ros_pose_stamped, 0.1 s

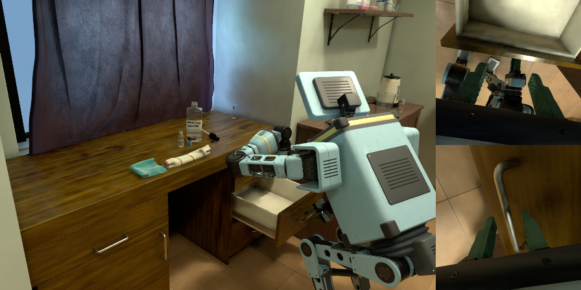R 370 -46 405, 67 22 -71, 67 23 71, 36. L 447 78 671, -11 -21 -97, 34 -93 16, 60. Base. Camera -757 1166 1399, 82 -46 -36, -48 -88 4
right_pose: {position: {x: 0.3699, y: -0.0456, z: 0.4048}, orientation: {x: 0.539, y: 0.750, z: 0.310, w: 0.225}}
right_gripper: {position: 0.0357}
left_pose: {position: {x: 0.4471, y: 0.0778, z: 0.6714}, orientation: {x: 0.979, y: 0.165, z: -0.073, w: 0.094}}
left_gripper: {position: 0.0600}
base: {forward: 0.0000, left: 0.0000, turn_left: 0.000}

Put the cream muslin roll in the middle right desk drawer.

right_pose: {position: {x: 0.3576, y: -0.0489, z: 0.4198}, orientation: {x: 0.540, y: 0.750, z: 0.310, w: 0.225}}
left_pose: {position: {x: 0.4471, y: 0.0778, z: 0.6713}, orientation: {x: 0.979, y: 0.165, z: -0.073, w: 0.094}}
base: {forward: -0.0001, left: 0.0000, turn_left: 0.000}
